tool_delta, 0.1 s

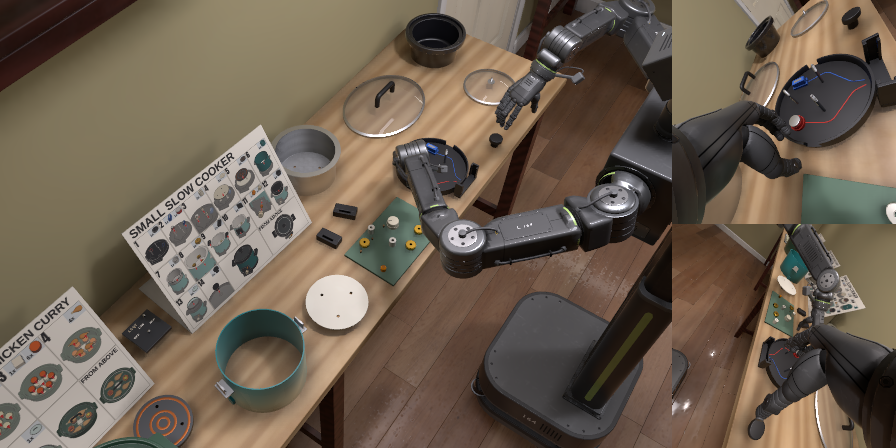R 460 1199 1239, 0 100 0, -83 0 -56, 81, tips 13 -10 103, 18 89 104, 3 90 105, -11 90 102, -24 88 86. L 184 1326 1156, -3 100 -1, -4 -1 -100, 34, tips 13 -16 104, 20 -62 105, 5 -63 105, -9 -33 55, -18 -33 50. Base. Camera 1399, 0 80 60, 100 0 0

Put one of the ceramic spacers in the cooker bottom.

R500500500500500500500t500500500i500500500m500500500r500500500l500500500 L486569500500502493501t500500500l500500500 B500500500
